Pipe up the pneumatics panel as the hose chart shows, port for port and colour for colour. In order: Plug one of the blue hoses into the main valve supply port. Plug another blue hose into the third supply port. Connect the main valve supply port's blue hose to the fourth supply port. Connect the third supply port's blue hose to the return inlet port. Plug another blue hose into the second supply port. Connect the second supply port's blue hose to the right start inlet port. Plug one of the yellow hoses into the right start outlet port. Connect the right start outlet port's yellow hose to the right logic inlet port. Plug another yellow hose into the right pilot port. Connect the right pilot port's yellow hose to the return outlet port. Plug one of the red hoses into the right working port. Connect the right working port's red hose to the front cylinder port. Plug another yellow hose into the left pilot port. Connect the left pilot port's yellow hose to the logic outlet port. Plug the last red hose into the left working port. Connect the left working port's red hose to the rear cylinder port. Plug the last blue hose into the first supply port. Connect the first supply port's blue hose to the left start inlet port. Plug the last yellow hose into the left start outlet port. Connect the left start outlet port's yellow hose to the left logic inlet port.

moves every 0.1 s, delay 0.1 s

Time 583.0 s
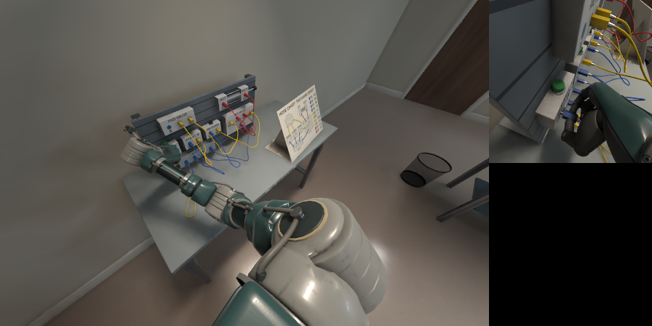C549 R415634370464589526571508570002t518535606i518558607m507545563r490543556l478541551e485616305 E449548

R501498498t500499500i500501500
R503499496t500498500i500501500
R509499491500501499500t500498500i500501500
R513499487500502499500t500497500i500502500
R510500490i500502499
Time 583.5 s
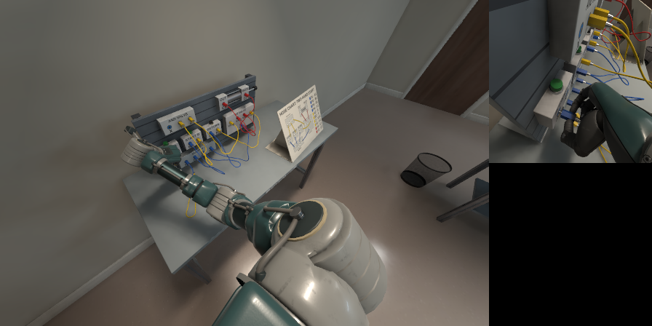C549 R417634367464590527572508569005t518532606i518560608m507545563r490543556l478541551e488618303 E449548

R504500495i500503500m500500502r500499501l500499501
Rm500499506r500500503l501498503
Rm500498507r500499504l501498505
Rt500503500i500497500m500499509r500498509l501499507
Rt499505500i500495500
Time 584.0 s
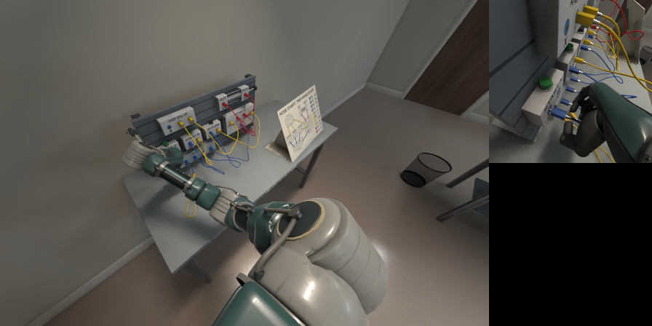C549 R419634366465590527572508569008t518530606i518563608m507543568r490542559l479539554e489619303 E449548

Ri500495500
Rt500503500i501495500l500500501
Ri500495500
Rt500502500i500495500
Rt500502500i501495500
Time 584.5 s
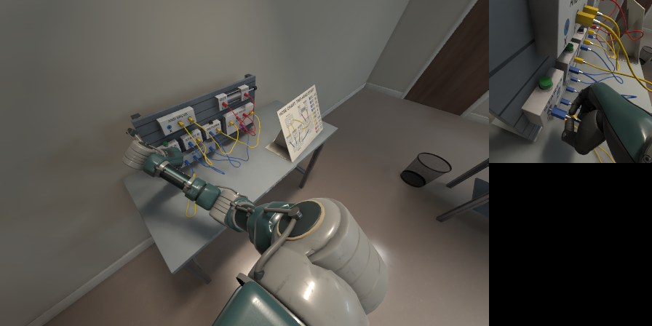C549 R419634366465590527572508569000t518535606i519556608m507543574r490540566l479539559e489619303 E449548

Rt500503500
Rt500499499i500499499
Rt501507496i501492495m500500499r500500498l500500499
Rt502514491i503485490m500500497r500500497l501500497
Rt502519488i504482487
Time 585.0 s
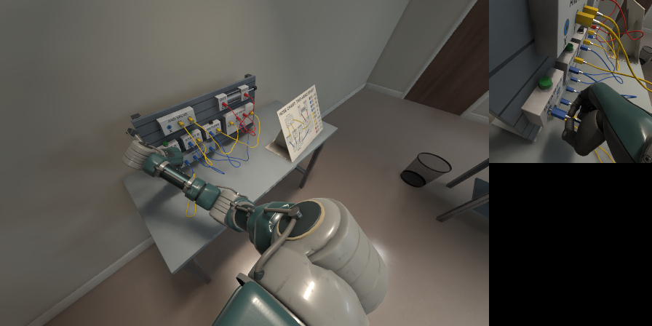C549 R419634366465590527572508569000t518536606i519553608m507543574r490540566l479539559e489619303 E449548

Rm500500497r500500497l501501497
Rt502517490i503485489m500500497r500500497
Rt502513493i503488492m500500497l500500498
Rt501510495i502491494m500500497r500500497l500500498
R500499500t501509496i502491495m500500497l500500498
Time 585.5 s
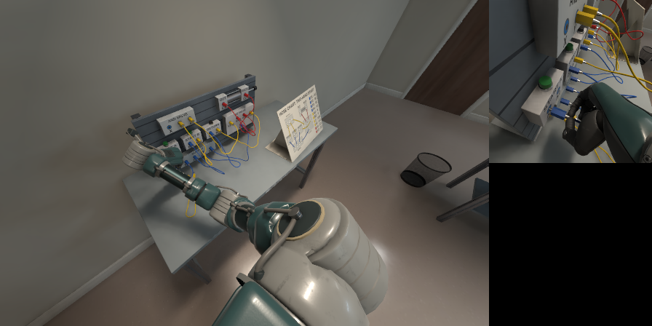C549 R419634366465590527572508569000t517537606i519551608m507543568r490540561l479540555e489619303 E449548

Rt501510495i502490494m500500497r500501497l500501498
R498498500t502512494i503489493m500500497l500501498
R496498501t502514492i503487491r500501498
R494497502t502516490i503485489m500501498r500501498l500501499
R492497504t503518489i504484488l500501499
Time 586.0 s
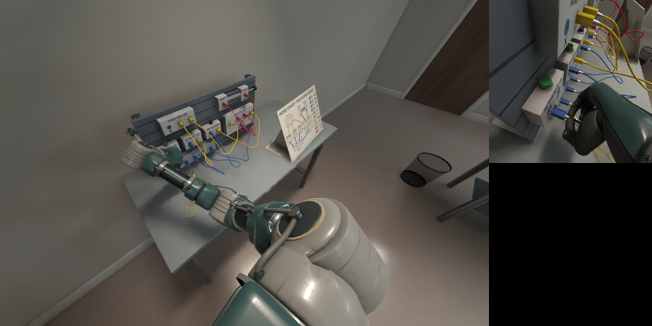C549 R419634366465590527572508569000t517537606i519552608m507543564r490541558l478541552e488619303 E449548

R491497506501500501500t503519488i504482487m500501499r499501499
R490498507i504482486r499502499
R490497507
R491497504
hold
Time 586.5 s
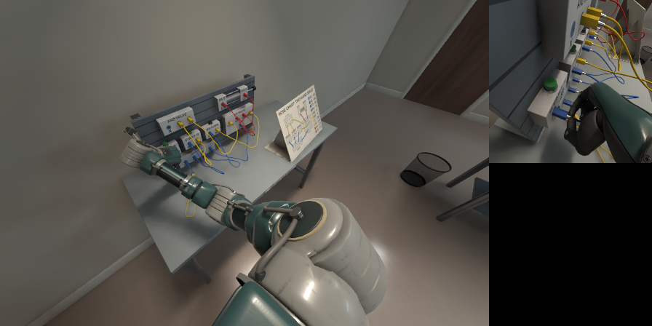C549 R416634368465590527573508568000t515538605i519552608m507545563r490543556l478542551e485617304 E449548

hold
R497498501
R502500499
R503500498
R503500497
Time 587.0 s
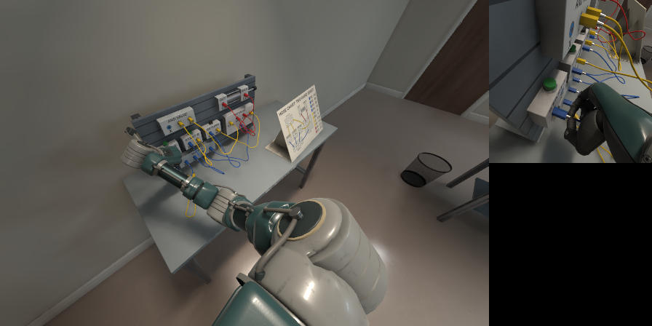C549 R418634367464589527572508569000t515539605i519552608m507545563r490543556l478542551e487618303 E449548

R502499497
hold
hold
Rt505515491i504484488
Rt504511494i503489492m500500502r500499501l501499501
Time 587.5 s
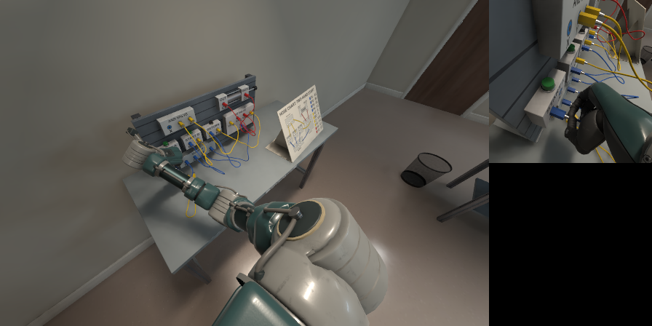C549 R418634367464589527572508569000t516541604i520550607m507545563r490543556l478542551e488618303 E449548

Rt503499499i500503498m499500504r500498504l501498504
Rt502489502i498515501m499499509r500498508l500499505
R500499498t502487503i498517501m500499506r500499505l501498507
Rt500487503i498514501m500500503
Rt500494500i499505500m500500502r500500502l501499503
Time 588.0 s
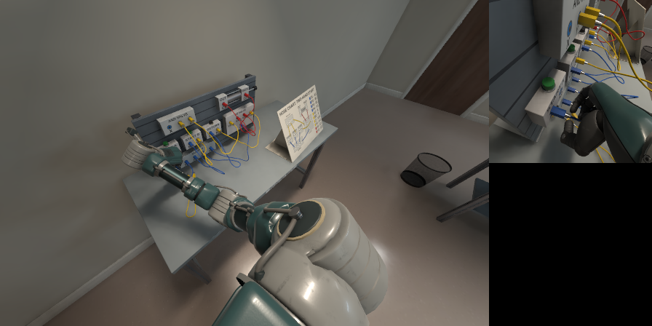C549 R418634367464589527572508569012t518528607i517566608m506544571r490541563l479539558e488619303 E449548

Rt500499499m500500504
Rr500500502
Ri500499500r500500502
R501498498
R502494496
